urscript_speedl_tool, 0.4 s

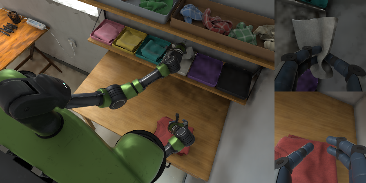R 280 1046 390, 43 71 56, 90 -35 -25, 24, tips 0 -21 146, 12 20 146, -12 20 146. L 290 818 781, 35 65 67, 29 -76 58, 1, tips 0 12 144, 12 -5 145, -12 -7 145. Base. Camera 2017, 1 86 50, 100 -1 0

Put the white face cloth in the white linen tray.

speedl(in_tool([0.000, 0.000, 0.000, 0.00, 0.00, 0.00]), a=5) # right
rq_move(205) # right
set_thumb([0.000, 0.000, 0.000]) # right
set_index([0.000, 0.000, 0.000]) # right
set_middle([0.000, 0.000, 0.000]) # right
speedl(in_tool([0.000, -0.063, -0.009, 0.20, 0.00, 0.00]), a=5) # left
rq_move(255) # left
set_thumb([0.000, 0.000, 0.000]) # left
set_index([0.000, 0.000, 0.000]) # left
set_middle([0.000, 0.000, 0.000]) # left
set_base([0.000, 0.000, 0.000])
